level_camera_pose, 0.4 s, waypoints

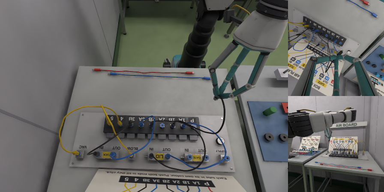R 201 382 191, -13 94 -31, 99 10 -11, 0, tips 0 -4 200, 3 4 201, -5 4 201. Base. Camera 654, -1 90 43, 100 1 0
R550595298487594469599510489000t500500500i500500500m500500500 B500500500

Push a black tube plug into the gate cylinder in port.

R538592281476585453597523491007t500511496i486490493m515490493
